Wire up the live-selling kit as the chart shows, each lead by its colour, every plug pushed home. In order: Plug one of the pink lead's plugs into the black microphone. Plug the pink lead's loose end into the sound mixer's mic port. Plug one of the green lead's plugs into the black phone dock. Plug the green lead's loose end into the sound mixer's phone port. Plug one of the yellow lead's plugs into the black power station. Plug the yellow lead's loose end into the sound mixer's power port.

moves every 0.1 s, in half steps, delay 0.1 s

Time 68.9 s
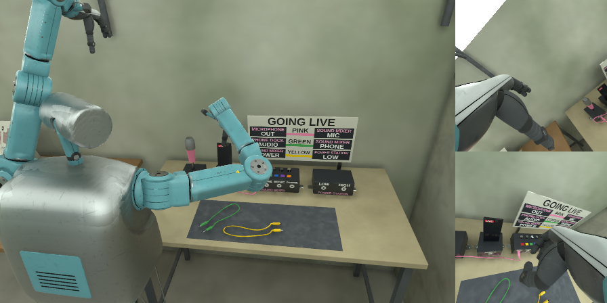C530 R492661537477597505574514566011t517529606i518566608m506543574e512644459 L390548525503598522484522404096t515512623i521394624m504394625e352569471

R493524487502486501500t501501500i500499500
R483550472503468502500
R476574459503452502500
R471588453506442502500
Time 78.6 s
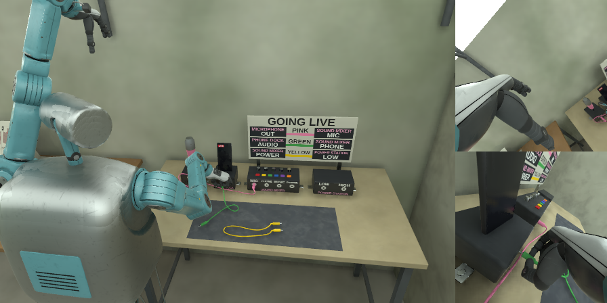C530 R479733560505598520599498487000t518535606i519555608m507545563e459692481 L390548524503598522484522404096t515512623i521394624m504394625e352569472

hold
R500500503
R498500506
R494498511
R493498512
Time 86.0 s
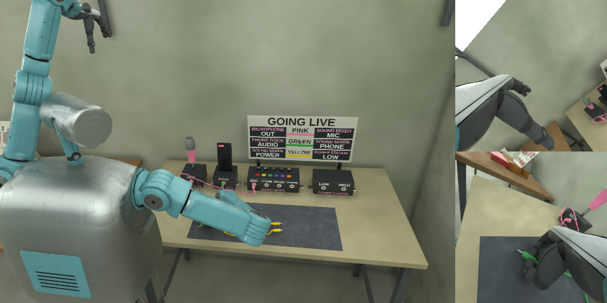C530 R459742507485598490440499580000t518536605i519556607m507544568e508673430 L390548525503598522484522404096t515512623i521394624m504394625e352569472

R500492500m500500497
R500478500
R509462504500508500500
R524450511500526500500m500501498
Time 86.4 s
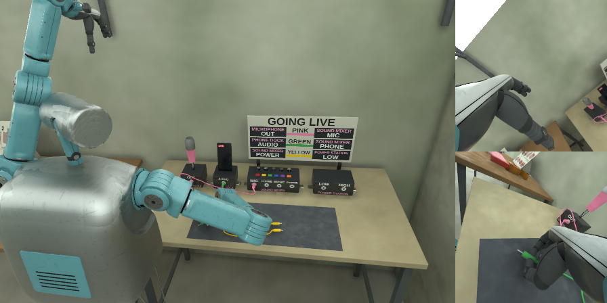C530 R460739507485598490441499581000t518536605i519556607m507544565e509672430 L390548525503598522484522404096t515512623i521394624m504394625e352569472

R551450519500550500500
R579458528500576500500
R593468536500592500500
R592480538502600501500
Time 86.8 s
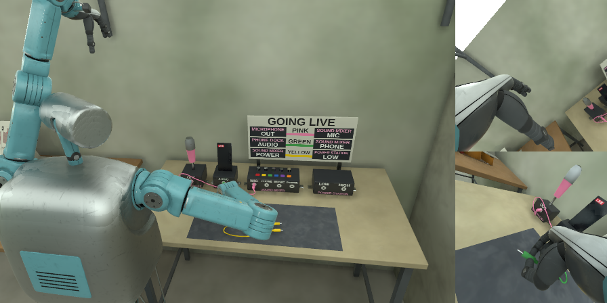C530 R472729512482598497479499598000t518536605i519556607m507545563e513663426 L390548525503598522484522404096t515512623i521394624m504394625e352569472

R590492536501602498500
R595498537501604498500
R598500540501604498500
R596502538500604497500
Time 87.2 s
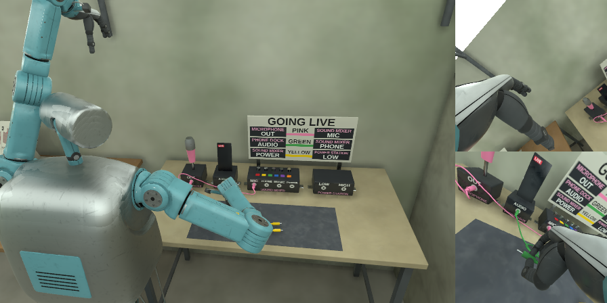C530 R492727520484598510549499587000t518536605i519556607m507545563e508671423 L390548524503598522484522404096t515512623i521394624m504394625e352569472

R595502537500602497500
R592502538500602497500
R589502538498602499500
R585504540498602499500
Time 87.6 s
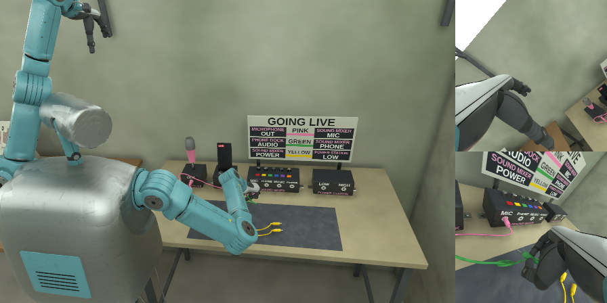C530 R512727528496598518595498532000t518536605i519556607m507545563e497688435 L390548524503598522484522404096t515512623i521394624m504394625e352569472

R570508536498582499500
R549516532498546499500
R531520526
R517518518
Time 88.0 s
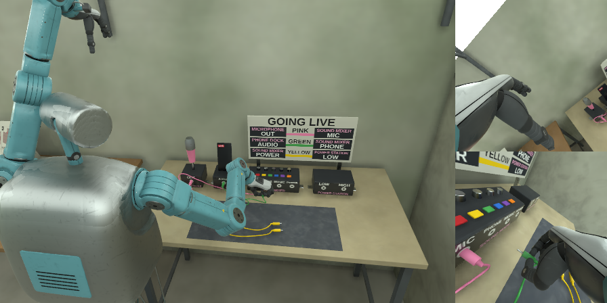C530 R526730534504598517599499485000t518536605i519556607m507545563e489690457 L390548525503598522484522404096t515512623i521394624m504394625e352569472

R507510510501500498500
hold
R499502502
hold
hold
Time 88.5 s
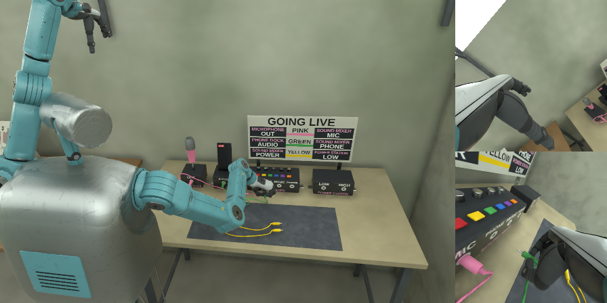C530 R528731536505598518599498484000t518536605i519556607m507545563e488690460 L390548525503598522484522404096t515512623i521394624m504394625e352569472

hold
hold
R503504520503502500500
R508508539
R510510550504502498500
